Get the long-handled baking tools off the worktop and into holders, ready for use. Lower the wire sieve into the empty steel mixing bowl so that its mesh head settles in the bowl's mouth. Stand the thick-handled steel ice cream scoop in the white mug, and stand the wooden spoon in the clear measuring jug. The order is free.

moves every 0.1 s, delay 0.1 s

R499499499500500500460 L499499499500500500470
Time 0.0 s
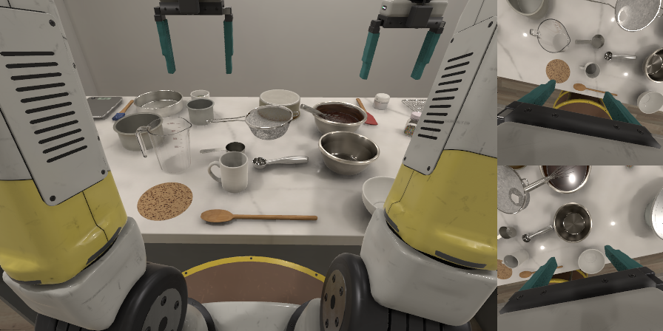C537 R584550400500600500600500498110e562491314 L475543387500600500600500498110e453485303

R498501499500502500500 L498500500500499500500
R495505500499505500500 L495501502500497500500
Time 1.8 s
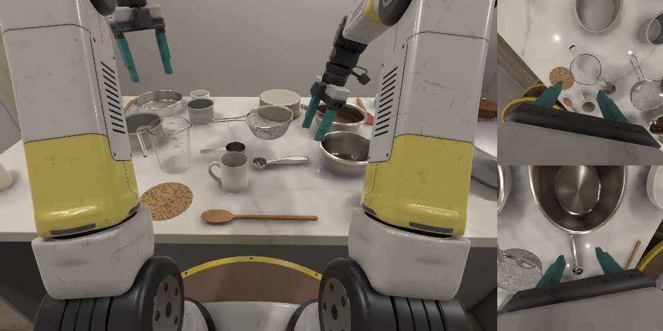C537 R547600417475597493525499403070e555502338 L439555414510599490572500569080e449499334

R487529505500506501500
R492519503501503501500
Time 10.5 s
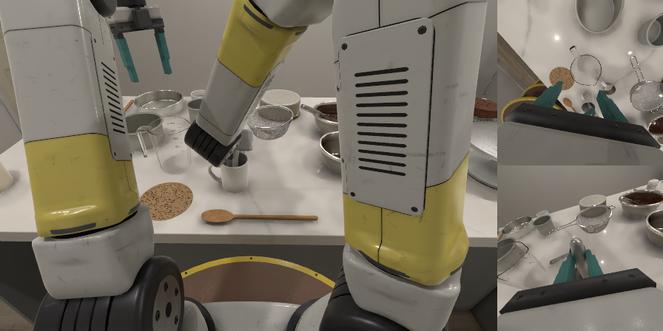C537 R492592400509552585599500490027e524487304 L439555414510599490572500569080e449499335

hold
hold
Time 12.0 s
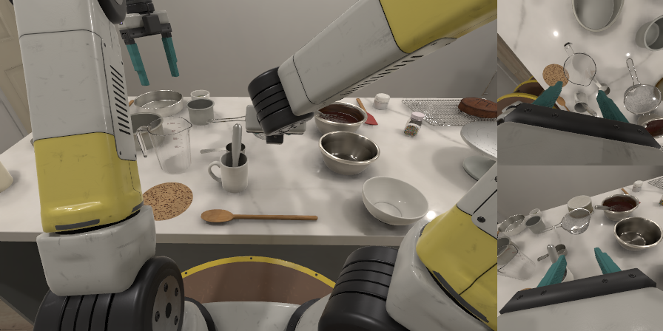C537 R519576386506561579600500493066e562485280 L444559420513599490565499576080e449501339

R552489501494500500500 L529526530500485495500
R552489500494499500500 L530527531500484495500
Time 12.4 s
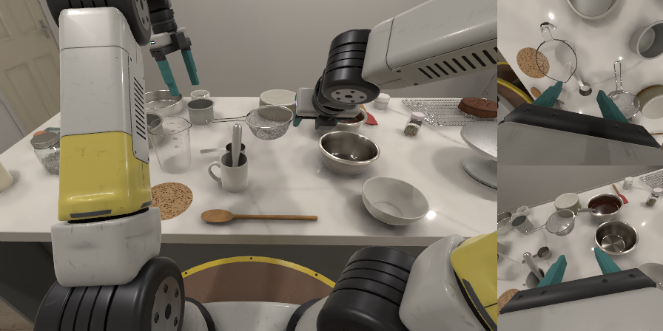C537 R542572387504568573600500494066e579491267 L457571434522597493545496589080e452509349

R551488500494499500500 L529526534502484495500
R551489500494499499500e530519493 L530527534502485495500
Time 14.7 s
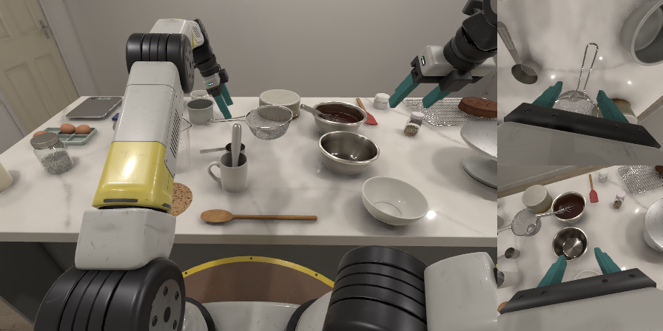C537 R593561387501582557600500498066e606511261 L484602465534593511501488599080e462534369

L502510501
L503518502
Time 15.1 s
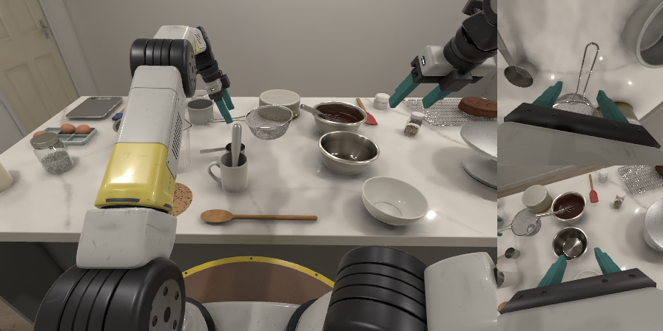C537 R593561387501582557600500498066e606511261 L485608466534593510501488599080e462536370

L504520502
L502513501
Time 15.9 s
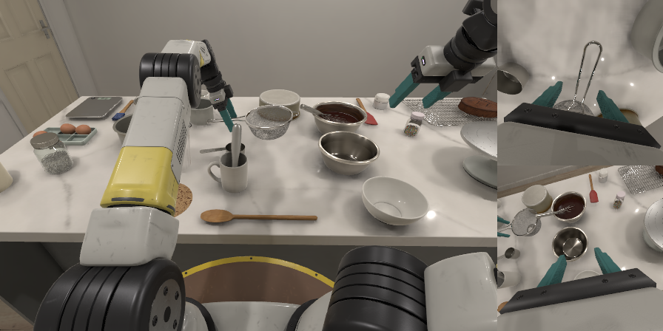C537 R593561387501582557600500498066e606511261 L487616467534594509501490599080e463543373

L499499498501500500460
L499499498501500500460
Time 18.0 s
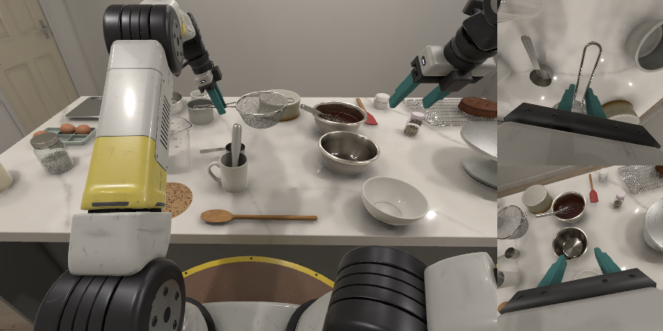C537 R593561387501582557600500498066e606511261 L479596454533594510501489599025e460523362

L519475460
L527479464
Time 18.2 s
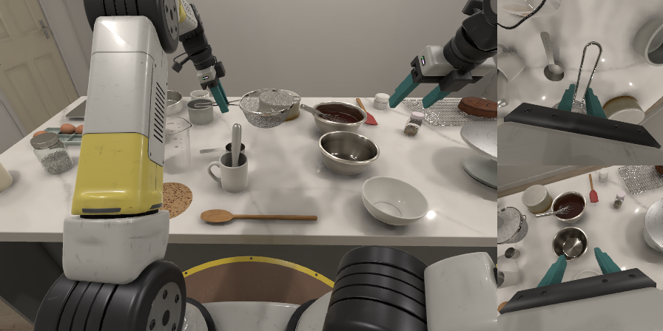C537 R593561387501582557600500499066e606511261 L483590445532594511501489599025e461513353

L534483469
L540488474500500501500
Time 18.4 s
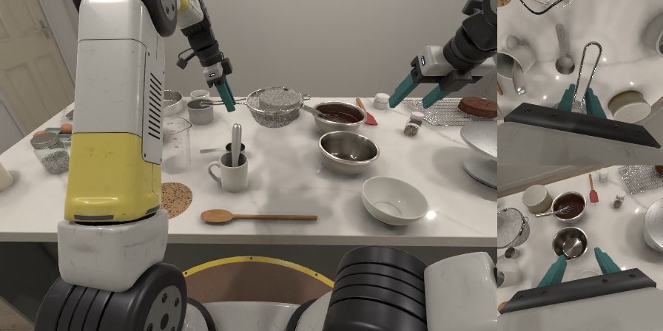C537 R593561387501582557600500499066e606511261 L490586438532594510501489599025e463505346

L543492477
L544494479
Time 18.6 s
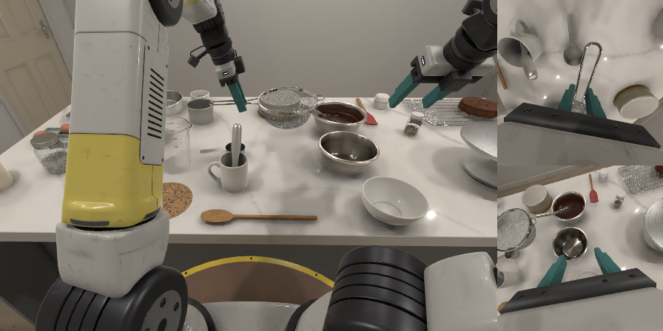C537 R593561387501582557600500498066e606511261 L499584433531595511501488599025e466502341

L544496481
L546499483
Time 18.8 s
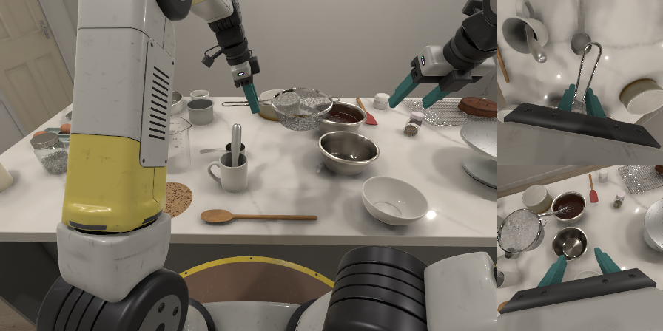C537 R593561387501582557600500498066e606511261 L509583428530595511501489599025e470500337

L547502484500501500500
L547506485
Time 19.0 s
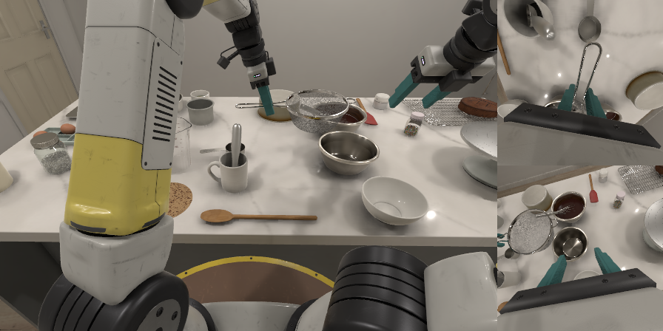C537 R593561387501582557600500498066e606511261 L520584425530595510501489599025e473499335

L546508487
L542509489
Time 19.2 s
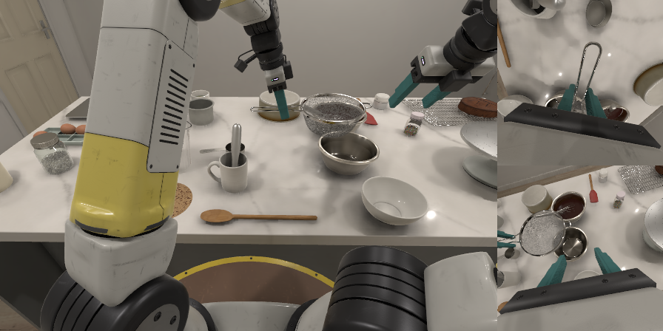C537 R593561387501582557600500498066e606511261 L530585422530595510502489599025e478499335

L537508491
L526506493
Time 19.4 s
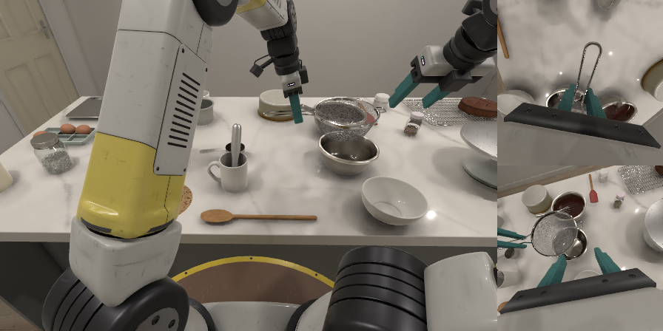C537 R593561387501582557600500498066e606511261 L540588420530595510502489599025e483500335

L515503496
L506500498
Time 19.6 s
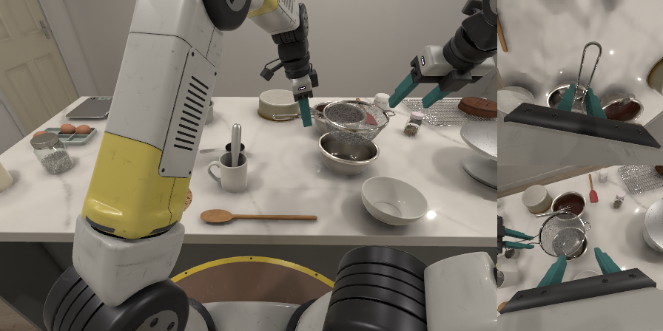C537 R593561387501582557600500498066e606511261 L545589419530595510502489599025e486501335

hold
hold
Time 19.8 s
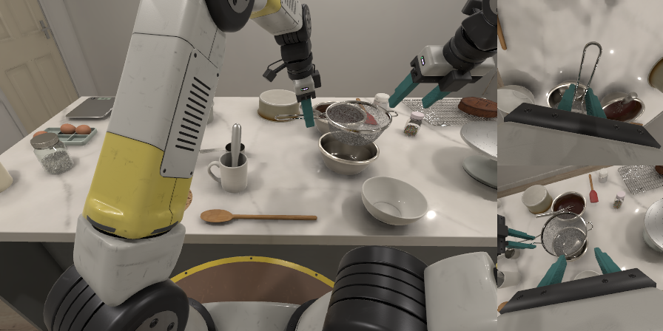C537 R593561387501582557600500498066e606511261 L546589419530595510502489599025e487502335

hold
L498505499
L498512498499500499500
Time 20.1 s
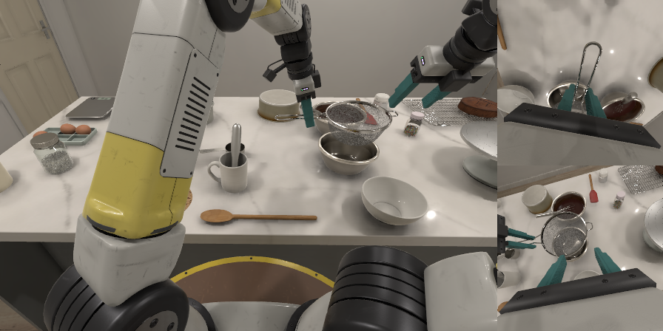C537 R593561387501582557600500498066e606511261 L546590419530595510502489599025e487502335

L498522498498500500500
L498529498498500500500
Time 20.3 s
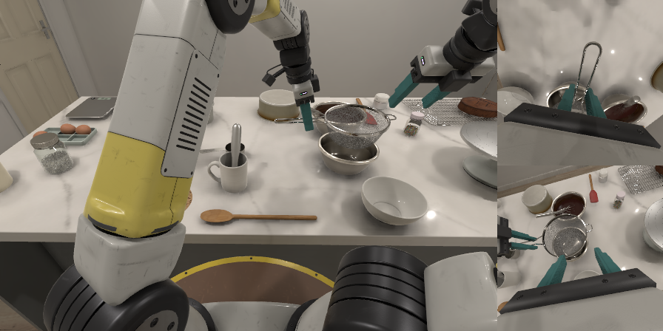C537 R593561387501582557600500498066e606511261 L546593418530595509502490599025e487502336

L499530498499500500500
L498526498499500500500
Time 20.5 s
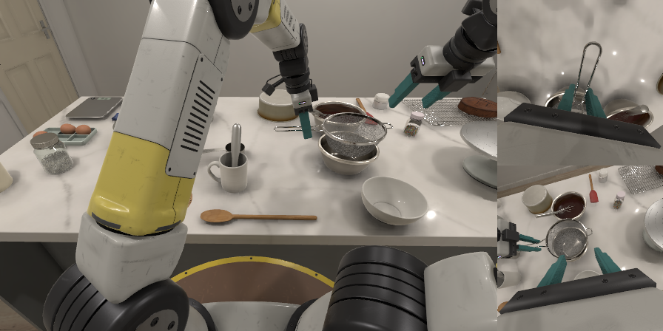C537 R593561387501582557600500498066e606511261 L546601418529595508502492600025e488504338

L498519498
L499512499
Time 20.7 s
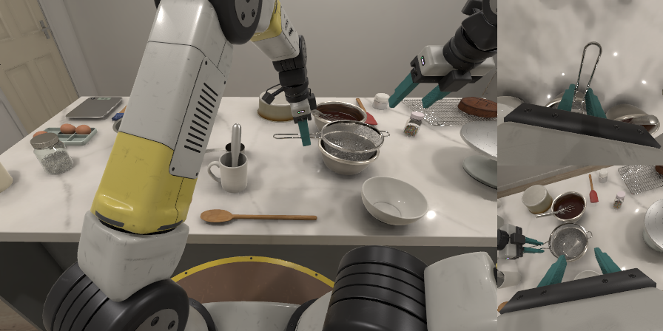C537 R593561387501582557600500498066e606511261 L545606418529595507502492600025e489506340

L499505499
hold
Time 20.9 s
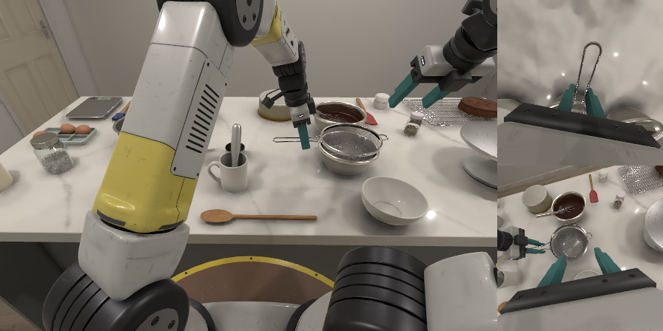C537 R593561387501582557600500498066e606511261 L545609418529595507502492600025e489507341

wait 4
L500498499
hold
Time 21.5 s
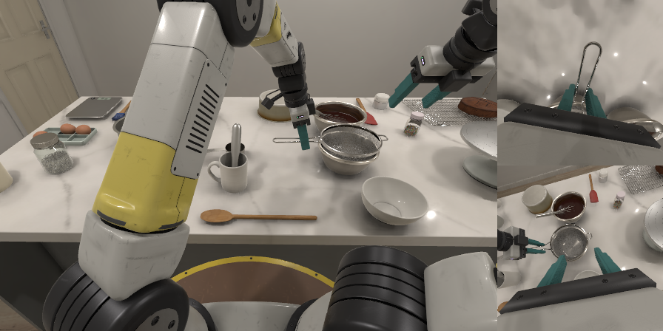C537 R593561387501582557600500498066e606511261 L545609418529595507502492600025e489507341

hold
hold
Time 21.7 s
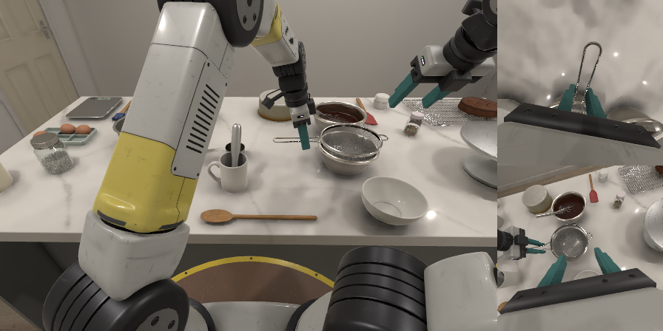C537 R593561387501582557600500498066e606511261 L546609418529595507502492600025e490507341

L499499499500500500530
hold
hold
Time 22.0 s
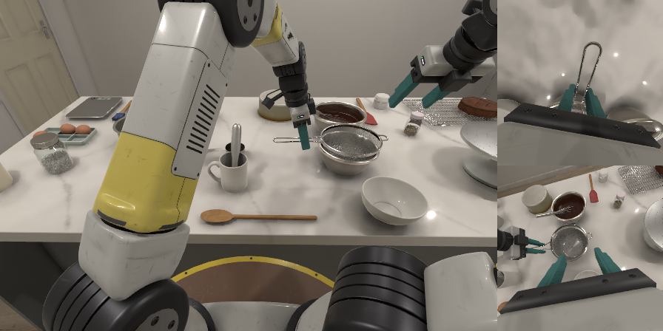C537 R593561387501582557600500498066e606511261 L546609418529596507502492600025e490507341

hold
hold
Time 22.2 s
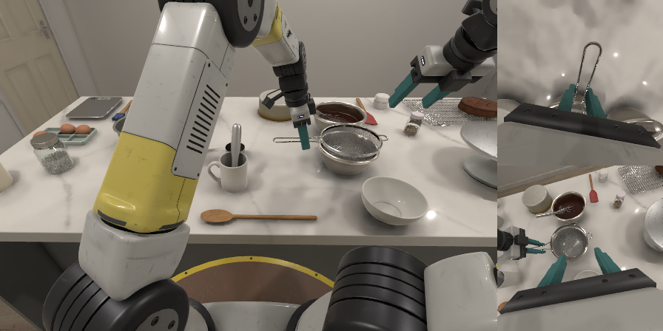C537 R593561387501582557600500498066e606511261 L546609418529596507502492600033e490507341

hold
hold
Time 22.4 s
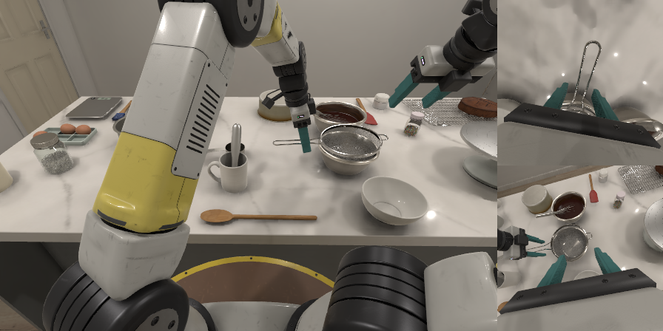C537 R593561387501582557600500498066e606511261 L546609418529596507502492600055e490507341

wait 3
L498493499
L497485498
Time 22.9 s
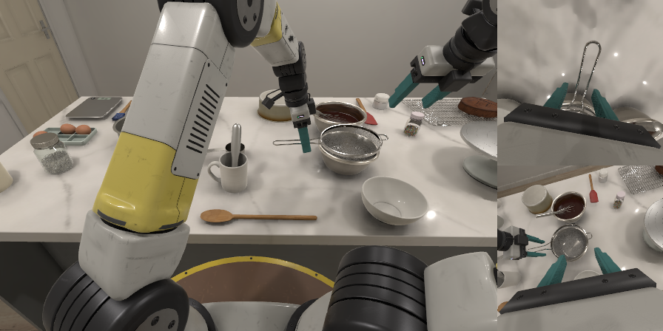C537 R593561387501582557600500498066e606511261 L546609418529595507502492600055e490507341

L496472497
L494463494500502500510
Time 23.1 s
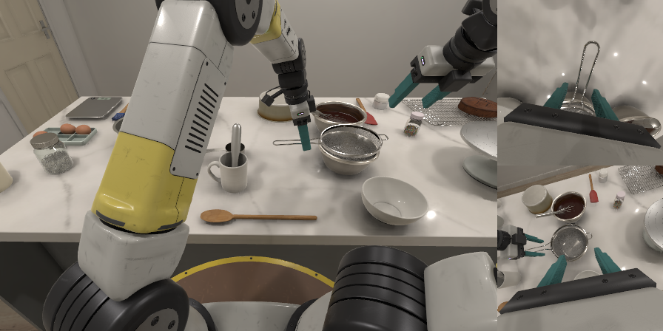C537 R593561387501582557600500498066e606511261 L545606418529595507502492600055e489506340

L492463489500510501500
L491469484500519502500
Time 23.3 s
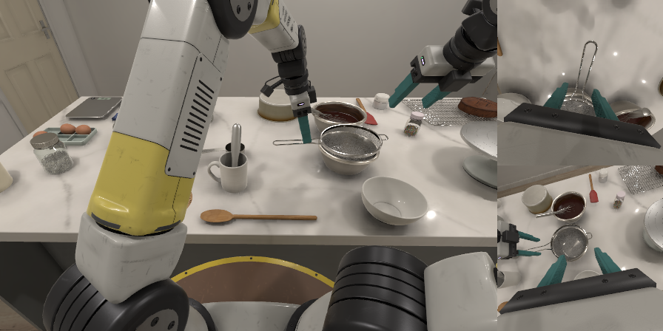C537 R593561387501582557600500498066e606511261 L544598417529595507503492600055e487503338

L492479482499524502500
L492490481499525502500
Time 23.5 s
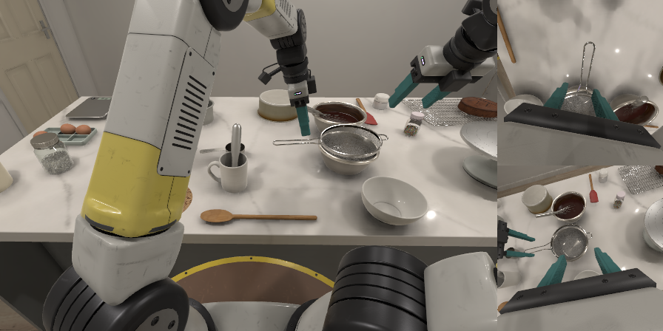C537 R593561387501582557600500498066e606511261 L542591414528596503517492598063e485501336

L493497482500525501500
L493500482500526502500
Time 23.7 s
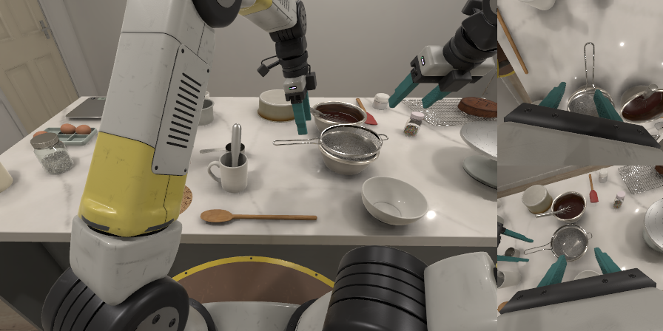C537 R593561387501582557600500498066e606511261 L541588410527596497536493593065e483501336

L493502482500526502500
L493502483500526502500
